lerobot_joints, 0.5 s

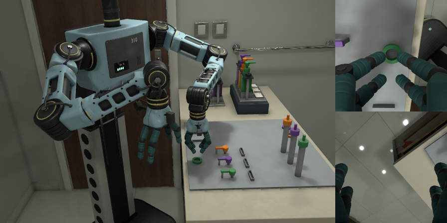R joints 56 45 -44 105 70 -114 -44, 471 -233 247, 0 0 -100, 0 100 0, 112, tips 19 -66 131, 19 66 131, -19 66 131, -19 -66 131. L joints 68 27 -93 101 68 -81 114, 409 53 75, 0 0 -100, -79 -62 0, 14, tips 18 15 131, 19 -15 131, -19 -14 131, -19 15 131. Torso joints 786. Base. Camera 983 -803 720, -58 69 -43, 78 63 -4
{"right_j1.pos": 55.5, "right_j2.pos": 44.9, "right_j3.pos": -44.0, "right_j4.pos": 105.0, "right_j5.pos": 70.3, "right_j6.pos": -114.1, "right_j7.pos": -43.9, "right_grip.pos": 100, "right_thumb_x.pos": 18.6, "right_thumb_y.pos": -65.9, "right_thumb_z.pos": 131.2, "right_index_x.pos": 18.6, "right_index_y.pos": 65.7, "right_index_z.pos": 131.2, "right_middle_x.pos": -18.6, "right_middle_y.pos": 65.7, "right_middle_z.pos": 131.2, "right_ring_x.pos": -18.6, "right_ring_y.pos": -65.7, "right_ring_z.pos": 131.2, "left_j1.pos": 67.9, "left_j2.pos": 27.3, "left_j3.pos": -93.4, "left_j4.pos": 100.7, "left_j5.pos": 67.9, "left_j6.pos": -80.8, "left_j7.pos": 113.8, "left_grip.pos": 12, "left_thumb_x.pos": 18.4, "left_thumb_y.pos": 14.9, "left_thumb_z.pos": 131.4, "left_index_x.pos": 18.6, "left_index_y.pos": -15.1, "left_index_z.pos": 130.8, "left_middle_x.pos": -18.6, "left_middle_y.pos": -14.5, "left_middle_z.pos": 131.1, "left_ring_x.pos": -18.6, "left_ring_y.pos": 14.6, "left_ring_z.pos": 131.0, "t1.pos": 785.9, "forward.pos": 0.0, "left.pos": 0.0, "turn_left.pos": 0.0}

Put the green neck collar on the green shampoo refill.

{"right_j1.pos": 55.5, "right_j2.pos": 44.9, "right_j3.pos": -43.9, "right_j4.pos": 105.0, "right_j5.pos": 70.4, "right_j6.pos": -114.1, "right_j7.pos": -44.0, "right_grip.pos": 100, "right_thumb_x.pos": 18.6, "right_thumb_y.pos": -65.8, "right_thumb_z.pos": 131.2, "right_index_x.pos": 18.6, "right_index_y.pos": 65.7, "right_index_z.pos": 131.2, "right_middle_x.pos": -18.6, "right_middle_y.pos": 65.7, "right_middle_z.pos": 131.2, "right_ring_x.pos": -18.6, "right_ring_y.pos": -65.7, "right_ring_z.pos": 131.2, "left_j1.pos": 65.7, "left_j2.pos": 26.1, "left_j3.pos": -94.5, "left_j4.pos": 98.4, "left_j5.pos": 65.5, "left_j6.pos": -78.4, "left_j7.pos": 113.7, "left_grip.pos": 13, "left_thumb_x.pos": 18.4, "left_thumb_y.pos": 14.7, "left_thumb_z.pos": 131.3, "left_index_x.pos": 18.6, "left_index_y.pos": -15.6, "left_index_z.pos": 131.5, "left_middle_x.pos": -18.6, "left_middle_y.pos": -14.4, "left_middle_z.pos": 131.5, "left_ring_x.pos": -18.6, "left_ring_y.pos": 14.3, "left_ring_z.pos": 130.9, "t1.pos": 785.9, "forward.pos": 0.0, "left.pos": -0.1, "turn_left.pos": 0.0}
